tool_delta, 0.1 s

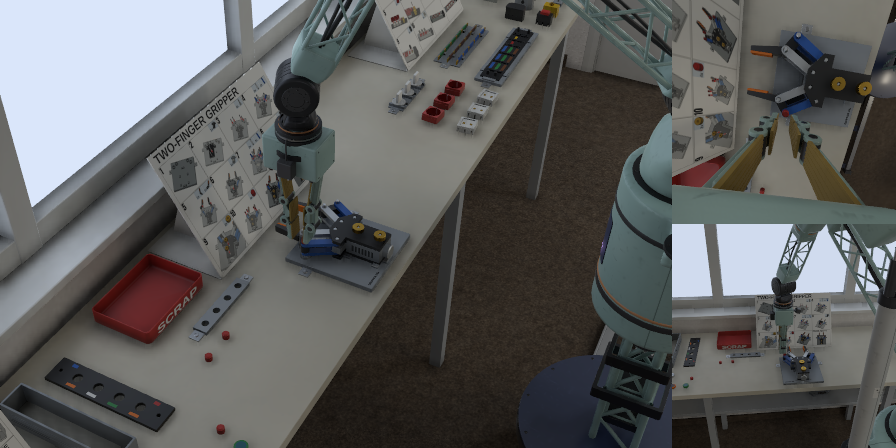R -68 1205 1405, 0 100 0, 89 0 -45, 23. Base. Camera 2105, 0 65 76, 100 0 0

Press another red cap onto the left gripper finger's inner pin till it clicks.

R454495506500500495510 B500500500
